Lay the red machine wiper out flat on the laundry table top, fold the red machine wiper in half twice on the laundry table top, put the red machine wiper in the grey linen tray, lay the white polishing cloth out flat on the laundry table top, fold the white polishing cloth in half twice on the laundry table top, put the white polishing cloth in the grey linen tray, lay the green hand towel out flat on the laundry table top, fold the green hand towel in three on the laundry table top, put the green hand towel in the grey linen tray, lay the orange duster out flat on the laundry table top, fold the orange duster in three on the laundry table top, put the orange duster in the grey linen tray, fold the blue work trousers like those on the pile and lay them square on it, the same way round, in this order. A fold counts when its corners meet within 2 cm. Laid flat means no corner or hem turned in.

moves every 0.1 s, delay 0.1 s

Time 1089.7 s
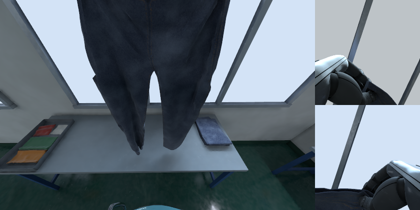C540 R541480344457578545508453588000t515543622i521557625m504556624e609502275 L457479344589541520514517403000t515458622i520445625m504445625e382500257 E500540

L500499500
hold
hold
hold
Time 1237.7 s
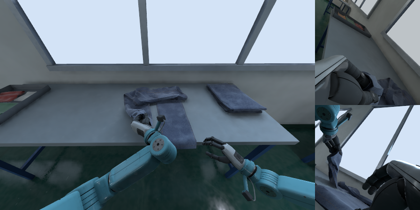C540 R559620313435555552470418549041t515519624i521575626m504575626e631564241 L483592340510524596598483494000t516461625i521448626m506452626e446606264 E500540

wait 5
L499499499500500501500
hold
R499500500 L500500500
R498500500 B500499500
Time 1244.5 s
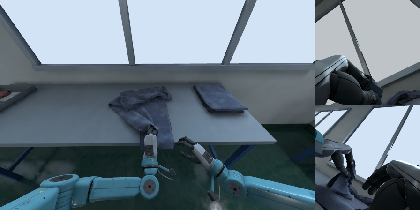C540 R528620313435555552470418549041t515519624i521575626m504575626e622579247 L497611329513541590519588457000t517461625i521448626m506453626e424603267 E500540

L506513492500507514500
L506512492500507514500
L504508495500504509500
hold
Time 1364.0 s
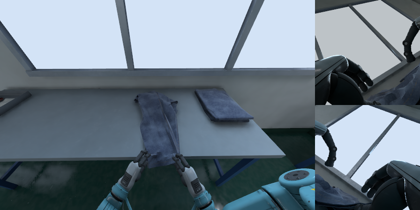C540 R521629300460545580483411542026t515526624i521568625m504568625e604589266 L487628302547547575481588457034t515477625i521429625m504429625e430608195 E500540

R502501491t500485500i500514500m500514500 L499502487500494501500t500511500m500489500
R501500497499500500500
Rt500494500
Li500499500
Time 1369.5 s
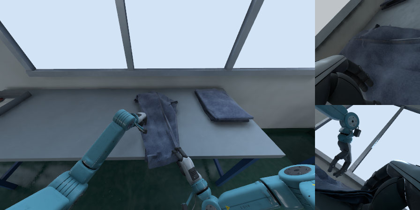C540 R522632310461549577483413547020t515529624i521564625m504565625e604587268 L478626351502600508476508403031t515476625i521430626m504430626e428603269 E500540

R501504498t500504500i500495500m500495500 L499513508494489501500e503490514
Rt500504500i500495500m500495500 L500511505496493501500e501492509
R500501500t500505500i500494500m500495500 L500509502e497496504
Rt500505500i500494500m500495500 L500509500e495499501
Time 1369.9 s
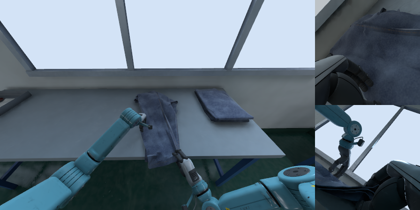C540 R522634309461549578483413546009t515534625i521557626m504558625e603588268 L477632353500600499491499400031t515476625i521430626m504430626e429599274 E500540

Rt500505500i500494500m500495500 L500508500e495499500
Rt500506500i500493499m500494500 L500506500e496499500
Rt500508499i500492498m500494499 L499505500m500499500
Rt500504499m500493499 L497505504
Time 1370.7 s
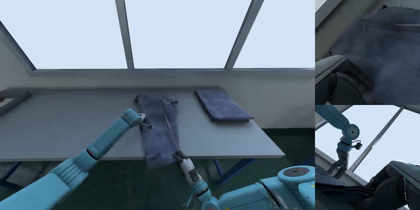C540 R522634310460549578483413546002t515535626i522551626m504553626e603588268 L476634356500600500491500400031t516477625i521432625m504431625e427597276 E500540

Rt502520493i500487495m501493496 L493505510t499498499m500497501
Rt503523492i502485494 L495505507i500496500
Rm500492496
Rt502527490i497485493m500491495
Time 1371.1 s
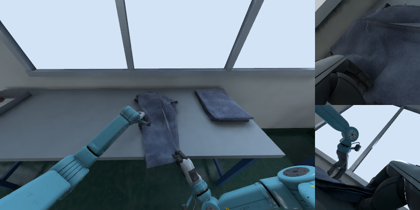C540 R522633310460549577483413546001t515535626i524550625m505554627e603588268 L474634360501600500491500400031t516477624i521432625m504431625e428596278 E500540

Rt502530488i494485493m500489494 Lt498497500i499495501m499496501
Rt503532487i493484493m501488494 Li499495501
Rt504535485i492483492m501487493
Rt504535484i494480490 Lt498497500i500495501m500496502
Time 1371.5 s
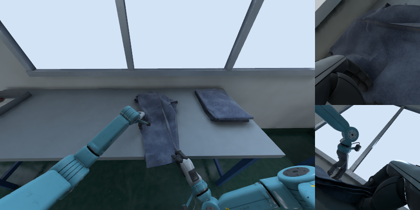C540 R522634310460549577483413547000t514536626i524549626m504554627e603588268 L474634360501600500491500400031t516477624i521431625m504431625e428596278 E500540

hold
Lt497497500
Lt497498499
hold
Lm500496501
Lt500499500
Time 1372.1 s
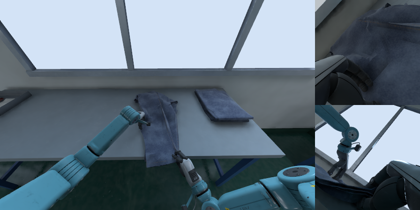C540 R522634309460549577483413547000t514536626i522550625m505554627e603588268 L474634360500600500491500400029t513475624i521430625m504431625e428596278 E500540

Lt501501500i501496501
Lt502502500
L497505501
L496505505m499496502
L495504508i500495501
L494504510
L494504511i499495501m499495502
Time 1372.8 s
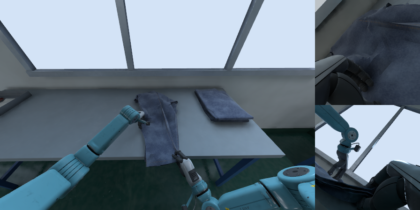C540 R522634310460549577483413547000t514536626i522550625m505554627e603588268 L473634361500600500491500400031t515476624i522431625m504431625e428595279 E500540

L494504511i499495501
L494504511
Lm500495501
hold
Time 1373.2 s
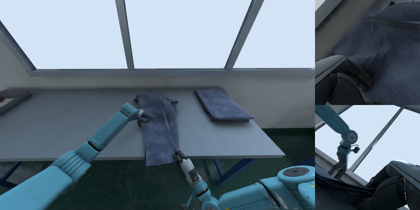C540 R522634309460549577483413547000t514536626i522550625m505554627e603588268 L472634365500600500491500400031t515476624i521431626m504430626e429593281 E500540

hold
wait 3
L502504505500501501500
L507504508500502501500
L510504509499503500500m500497501
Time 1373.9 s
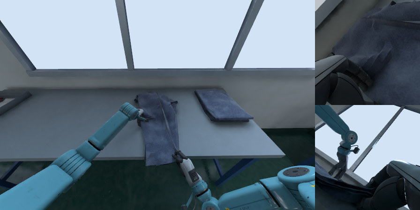C540 R522634310460549577483413547000t514536626i522550625m505554627e603588268 L473634367500600501490501401032t515476624i521431626m504429626e430592282 E500540

L511504508499503500500i500494500
L510504508499503500500
L510504507499503501500
L506504505i500497500m500499500
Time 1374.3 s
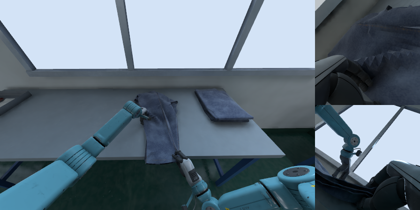C540 R522634309460549577483413547000t514536626i522550626m505554627e603588268 L477634370500600500485500401032t515476624i521429625m504430625e435590285 E500540

L503504502500501500500t500496500i500502500m500501500
Lt501492499i500505499m500503499
Lt501492499i500505500
L499503500t500495499m500502500
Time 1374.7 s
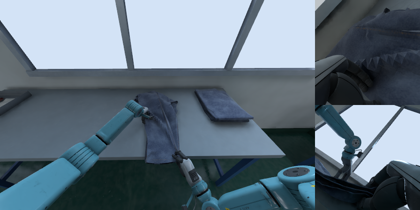C540 R522634309460550577483413547000t514536626i522550626m505554627e603588268 L479634371500600501484501401024t516472623i521433624m504433624e435589285 E500540

Lt500499500
Lt499502501
Li500499501m500500501
L500503501t500502501
L502504503499501501500m500500501
L504504505499502501500
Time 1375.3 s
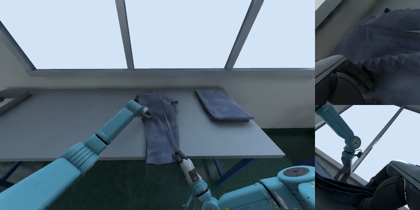C540 R522634309460549577483413547000t514536626i522550625m505554627e603588268 L479634372500600500484500401020t515471624i521437625m504436624e436589286 E500540

L506504505499503500500i500498501m500500501
L505504504
L503504502500501500500t500499500
Li500497501
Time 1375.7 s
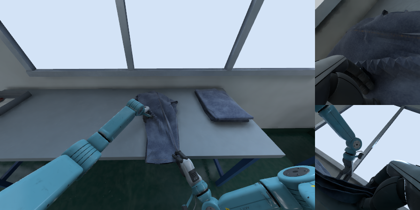C540 R522634309460549577483413547000t514536626i522550626m505554627e603588268 L480634373500600500481500402019t515472624i521439625m504438625e438587288 E500540

Lm500499501
Li500498501
hold
L501504501t500498500
L503504503499501500500
L504504505m500499501
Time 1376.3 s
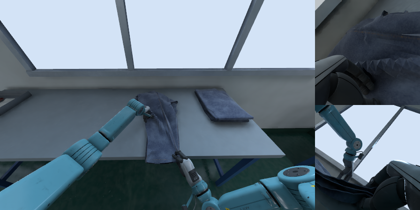C540 R522634309460549577483413547000t514536626i522550626m505554627e603588268 L481634374500600500481500402018t515472625i521439625m504438625e438587288 E500540

L503504505500502500500
Li500498501m500500501
Lt500497499
L500504501m500499500
Lm500499500
hold
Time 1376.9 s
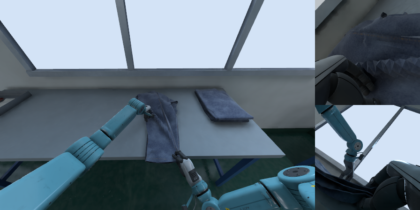C540 R522634309460549577483413547000t514536626i522550626m505554627e603588268 L482634375500600500479501402017t515472624i521441625m504439625e440585289 E500540

L500499500
L500492499501500500500
L500484499503500500500
L500480499504500499500
L499481490506501498500i500499500m500499500
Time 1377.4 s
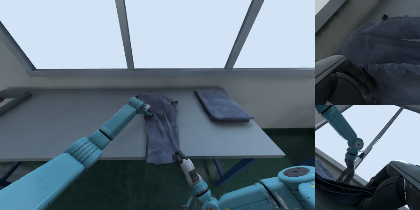C540 R522633309460550577483413547000t514536626i522550626m505553627e603588268 L482629375500600503479503402016t515470624i521438626m504439625e437586288 E500540

L498485473510502496500t500503501i500496500m500495501
L497487459513503495500e462530465
L498487453515504494500t500509500i500491500m500491500
L499488451516505494500t500503500i500497500m500497500
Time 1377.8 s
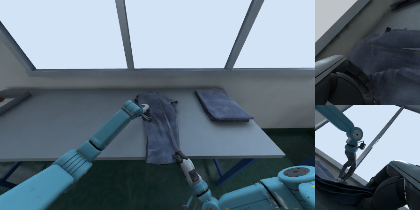C540 R522634309460550577483413547000t514536626i522550626m505553627e603588268 L481623366505599516477517404022t515472625i521435626m504435626e428594279 E500540

L498489450516504494500t500506500i500494500m500494500
L497488450516504494500t500502500i500498500m500498500
L498487451516505494500t500506500i500494500m500494500
L498487452516505494500t500502500i500498500m500498500
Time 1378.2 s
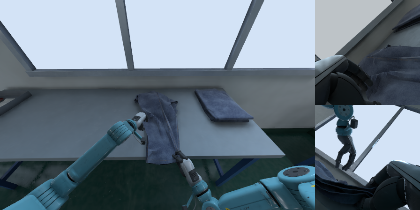C540 R522634309460550577483413547000t514536626i522550626m505553627e603588268 L481617343516590541474544414035t515478625i521428626m504428626e412606254 E500540

L498488452516504494500t500505500i500495500m500495500
L498492453516504493500t500502500i500498500m500498500
L501501455515503493500t500506500i500495500m500495500e495505436
L504510457514502494500t500503500i500498500m500498500
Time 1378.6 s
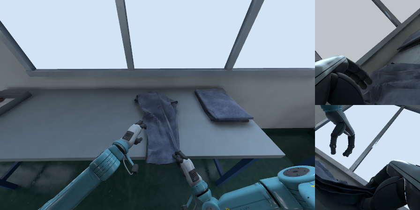C540 R522634309460550577483413547000t514536626i522550626m505553627e603588268 L480612324527576559474565428044t515482625i521424626m504423626e407609229 E500540

L506513458513502494500t500506500i500494500m500494500
L506514458512502494500t500502500i500498500m500498500
L506515458512502494500t500506500i500494500m500494500
L507518463511502495500t500503500i500498500m500498500
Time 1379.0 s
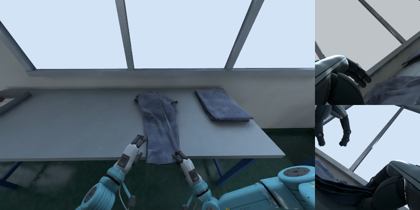C540 R522634309460550577483413547000t514536626i522550626m505553627e603588268 L483616307536561571479579442054t515487625i521419626m504419626e423607196 E500540

L510524476507501497500t500506500i500494500m500494500
L510524490504500498500e545492487
L506514499502500499500e508501502
Le485504506
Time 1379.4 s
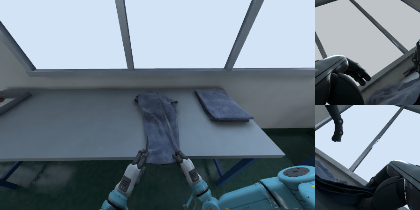C540 R522634309460549577483413547000t514536626i522550626m505553627e603588268 L486624299539553576482585450064t515493625i521413626m504413626e443603185 E500540

Le478504506
L501500500e480503506
Le483503505
Le485503505
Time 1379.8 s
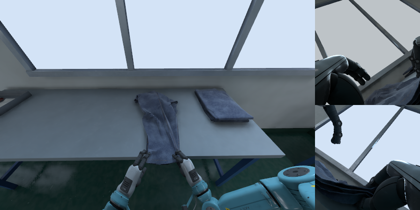C540 R522634309461550577483413547000t514536626i522550626m505553627e603588268 L487625299539552576482585451066t515494625i521412626m504412626e435605188 E500540

Le486502505
Le487501506
Le488501506
Le488502506
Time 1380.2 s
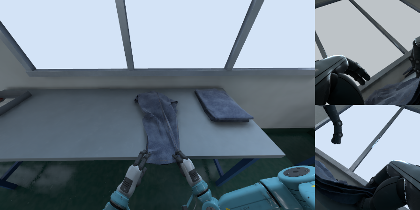C540 R522634309461550577483413547000t514536626i522550626m505553627e603588268 L487625299539552576482585451066t515494625i521412626m504412626e431605189 E500540

L500501500t500502500i500499500m500499500e488502506
L503509500501500500500i500498500m500498500e493503507
L508519499502500499500e500505509
L508518499502500499500
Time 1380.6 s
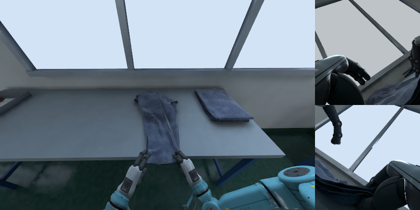C540 R522633309461550577483413547000t514536626i522550626m505553627e603588268 L487626299539552576482585451069t515495625i521411626m504411626e426606192 E500540

L505509499
hold
L500500500500500500500
hold
L500502502t500501500i500499500
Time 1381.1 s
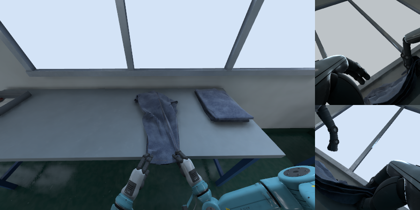C540 R522633309461550577483413547000t514536626i522550626m505553627e603588268 L489630298539550577483586453070t515495625i521411626m504410626e427607194 E500540

L503506506
L505510511t500502500m500499500
L505512512
L504511513t500501500i500499500m500500499
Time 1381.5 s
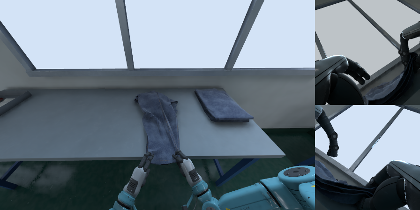C540 R522633309461550577483413547000t514536626i522550626m505553627e603588268 L491634302539550577483586453072t515497625i521410626m504410626e429609198 E500540

L503508516t501496500i500502500m500502500
L501504519t500498500
L500502521t500496500m500502500
L499499518t500501500i500499500m500501500
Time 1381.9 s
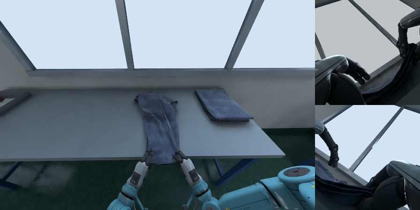C540 R522633309461550577483413547000t514536626i522550626m505553627e603588268 L492636309539550577483587453068t515494625i521411626m504412626e430612205 E500540

L499494509t500497500i500504500m500504500
L499491501t500496500i500508500m500505500
L500490497t500492500i500509500m500505500
L500491497i500505500m500505500
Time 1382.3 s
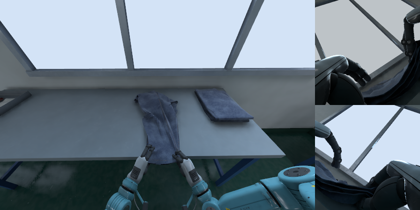C540 R522633309461550577483413547000t514536626i522550626m505553627e603588268 L491634312539550577483586453060t515491625i521417626m504416625e431613206 E500540

L499491498t500491500i500505500m500505500
L499491499t500495500i500505500m500505500
L499494501i500505500m500505500
L499497503t500497500i500506500m500505500
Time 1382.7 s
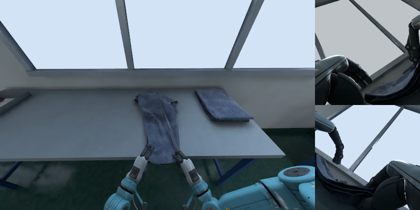C540 R522633309461550577483413547000t514536626i522550626m505553627e603588268 L491630311539550577483586453046t515483625i521424626m504422626e431612203 E500540

L499500505t500496500i500506500m500505500
L499501505t500496500i500505500m500505500
L499502505t499494500m500505500
hold
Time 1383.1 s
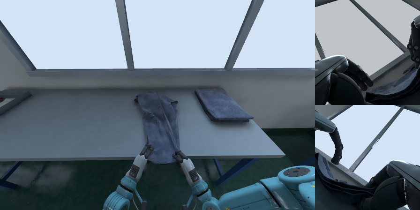C540 R522633310461549577483413547000t514536626i522550626m505553627e603588268 L491630312539551577483586452038t517483625i521430626m504428625e430612204 E500540

Lt498493500
Lt498493498i500505499m500502499
Lt498489498i500508498m500503499
Lt497493499i500499500m499500500
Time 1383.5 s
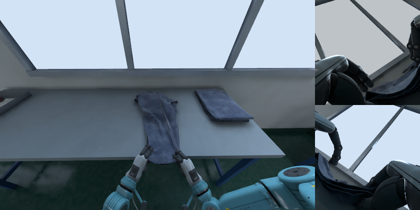C540 R522633309461549577483413547000t514536626i522550626m505553627e603588268 L490630312539551576482586452032t517481625i521435625m504432625e430612204 E500540

Lt497496500i500497501m500500501
L500498503t498497500i500498501
L499497501t498492498i500504499m501502499
Lt499483496i500510497m500505498
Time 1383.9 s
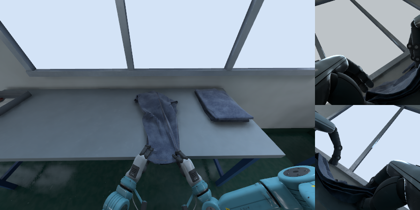C540 R522633309460549577483413547000t514536626i522550625m505553627e603588268 L490630312539551577483586452034t517482625i521433626m504432626e430612204 E500540

L499500502t500475494i500513496m500507498
L500502502t500480495i500511497
L500503500t501485495i499509497m500506498
L499504498t501488496i499509497m500506498
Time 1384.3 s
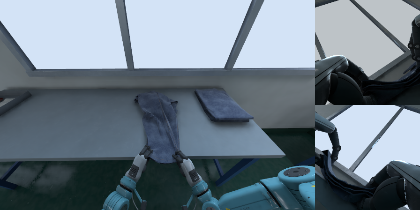C540 R522633309460550577483413547000t514536626i522550626m505553627e603588268 L490630312539550577483586453005t517462621i521444623m504439623e430612204 E500540

L499504498t501488496i499510497m500505499
L499504497t501486495i500511496m500505499
L499503498t502484494i500513496m500504500
L499503498t502483493i500514495m500504499
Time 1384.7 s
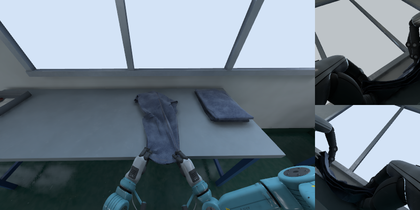C540 R522633309460550577483413547000t514536626i522550626m505553627e603588268 L490632311539550577483586453001t516461621i521445624m504445622e429612204 E500540

Lt502482492i499516494m500505499
Lt502480492i498517493m500505499
hold
Lt502479491i500518493m501504499
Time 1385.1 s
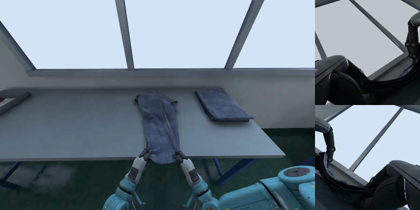C540 R522633309460550577483413547000t514536626i522550626m505553627e603588268 L490632310539550577483586453000t515461622i518445624m504448622e429612204 E500540

Lt503478491
Li501519492m501504499
Lt502477490i499519491m500505498
Li496519492m500506498
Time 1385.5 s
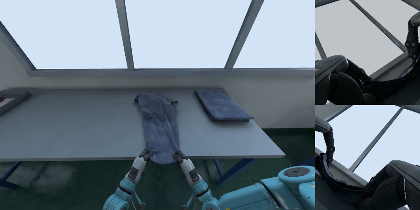C540 R522633309460550577483413547000t514536626i522550626m505553627e603588268 L490632310539550577483586453000t515460622i524447625m504448623e429612204 E500540

hold
Lt504478490i498520491
Lt504476490m501507497
R500493503 L500493501
R500483505499499500500 L500484502499500500500
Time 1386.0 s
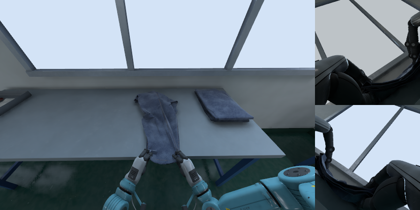C540 R522633309460550577483413547000t514536626i522550625m505553627e603588268 L490632310539550577483586453000t514460623i522447625m504449624e429612204 E500540

R500477506498499499500t505534485 L499478503499501501500t504476489i497520491m500508496
R500476505t504527490i497485493m500490495 L499478504499501501500
R500476505499499499500t503520494i498489496m500492497e509485505 L499478504498501501500
R500476506499499500500e509484505 L499477504t504475489i498521490
